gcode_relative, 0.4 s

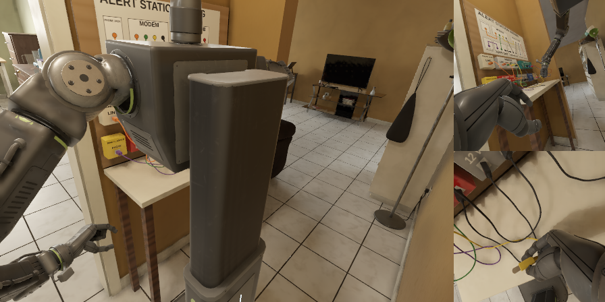R 352 -319 896, -7 91 -40, 44 -33 -84, 0, tips 3 34 102, 18 47 106, 6 38 53, -8 36 47, -18 35 43. L 192 166 831, -9 -77 -63, -55 57 -61, 17, tips 12 -19 104, 13 -60 106, 6 -37 62, -8 -34 55, -18 -33 50. Base. Camera -369 335 1386, 59 -68 -44, -73 -68 7

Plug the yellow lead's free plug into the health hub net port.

T1 G91 G1 X0.9 Y-5.0 Z-5.2
T2 G91 G1 X0.3 Y-0.2 Z0.0 A0.0 B0.0 C0.0 S16.7
